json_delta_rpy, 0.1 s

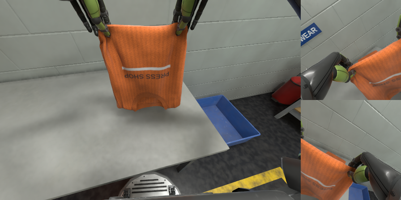R 461 -103 1182, 26 14 -96, 97 0 26, 1, tips 13 42 122, 23 57 126, 3 59 126, -13 52 122, -28 52 109. L 459 104 1182, 26 -14 -95, -96 0 -27, 0, tips 20 -43 123, 21 -59 126, 4 -51 125, -13 -48 121, -27 -50 109. Base. Head -3 48. Camera 101 -4 1282, 67 -4 -74, -5 -100 0

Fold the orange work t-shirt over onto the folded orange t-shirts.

{"right": {"position": {"x": -0.9, "y": 0.1, "z": -2.6}, "grip": 0.00}, "left": {"position": {"x": -0.4, "y": 0.1, "z": -2.1}}}
